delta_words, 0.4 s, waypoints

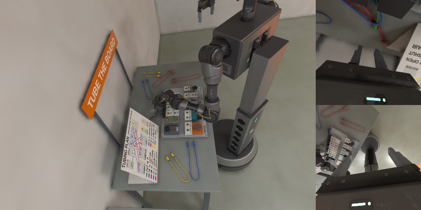R 213 681 1282, 0 100 0, 76 0 65, 110. L -248 1118 884, -68 72 13, -9 9 -99, 36. Base. Camera 2083, -14 77 62, 98 18 0

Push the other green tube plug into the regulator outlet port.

R right 2 near 1 L down 46 away 5 tipnear 5 ccw 4 tipright 5 B499500500
